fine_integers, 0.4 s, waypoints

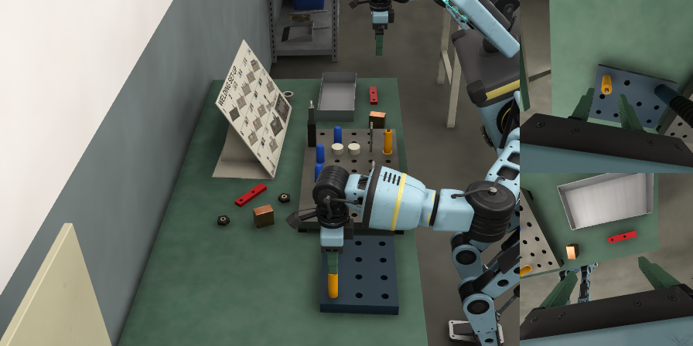R 389 -403 236, 0 1 -100, -1 -100 -1, 110. L 520 517 140, 0 0 -100, -1 -100 0, 42. Base. Camera 493 1579 1165, 13 -80 -59, -99 -11 -7
38925,-40315,23588,-31361,111,-9,11000,52048,51737,14032,-31409,139,75,4230,0,0,0

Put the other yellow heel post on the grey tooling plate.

38912,-40328,23578,-31361,111,-5,11000,52191,51603,8725,-31462,127,-29,4230,-2,-12,0
